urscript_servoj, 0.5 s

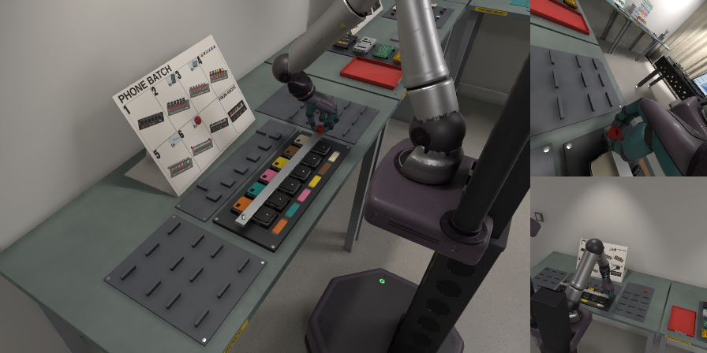R joints 24 34 24 110 142 -75 -19, 385 -119 48, -1 0 -100, -76 -65 1, 18, tips 15 30 124, 23 64 126, 6 63 125, -10 43 56, -22 42 51. Torso joints 680. Camera 5 819 737, 39 -64 -67, -85 -52 0
servoj([0.4240, 0.5897, 0.4180, 1.9118, 2.4842, -1.3133, -0.3388])
rq_move(206)
set_thumb([0.015, 0.030, 0.124])
set_index([0.023, 0.064, 0.126])
set_middle([0.006, 0.063, 0.125])
set_ring([-0.010, 0.043, 0.056])
set_little([-0.022, 0.042, 0.051])
set_torso([0.680])

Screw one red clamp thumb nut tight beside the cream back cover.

servoj([0.4254, 0.5885, 0.4176, 1.9075, 2.4901, -1.3198, -0.3379])
rq_move(185)
set_thumb([0.015, 0.025, 0.125])
set_index([0.023, 0.068, 0.126])
set_middle([0.006, 0.067, 0.126])
set_ring([-0.011, 0.043, 0.056])
set_little([-0.022, 0.042, 0.050])
